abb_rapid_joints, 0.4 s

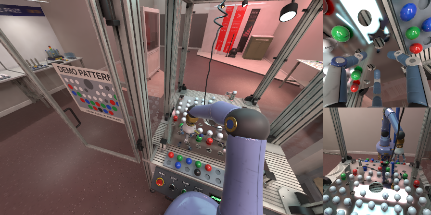R joints -7 35 18 97 -14 46 -90, 531 175 125, 6 3 -100, -51 86 0, 55, tips 0 -35 146, 31 18 147, -31 18 147. Torso joints 543. Base. Head 20 39. Camera 21 181 778, 73 27 -63, 34 -94 0
MoveAbsJ [-6.5,35.1,18.3,97.3,-13.8,45.8,-90.2], vmax, fine, tool0;
g_MoveTo 54.9;
Set_thumb [0.0,-35.1,146.4];
Set_index [31.4,17.8,146.8];
Set_middle [-30.5,17.5,146.9];
Set_torso [542.7];
Set_base [0.0,0.0,0.0];
Set_head [20.1,39.0];

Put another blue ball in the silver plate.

MoveAbsJ [-4.0,25.2,19.0,117.1,-12.9,38.7,-88.8], vmax, fine, tool0;
g_MoveTo 55.0;
Set_thumb [0.0,-35.2,146.3];
Set_index [31.0,17.7,146.7];
Set_middle [-30.2,17.1,146.1];
Set_base [0.2,0.1,0.0];
Set_head [20.0,39.0];
